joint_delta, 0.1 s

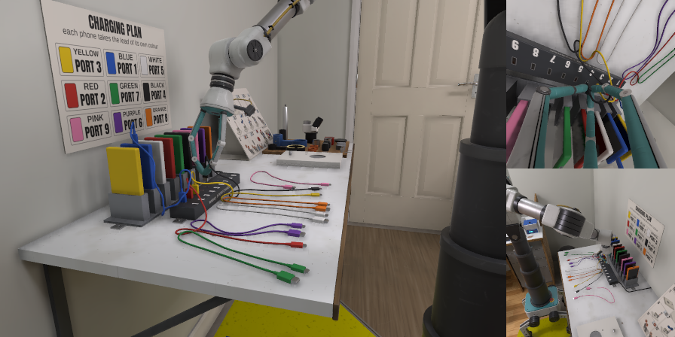R joints 80 43 -123 97 78 -33 -26, 571 -151 81, 12 31 -94, 6 94 32, 0, tips 0 -13 197, 4 2 200, -2 1 200. Torso joints 521. Base. Camera 214 562 286, 30 -92 -25, -95 -30 -2

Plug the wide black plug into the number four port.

R493463507452566490391574t500535484i452473465m550471463 B500500500
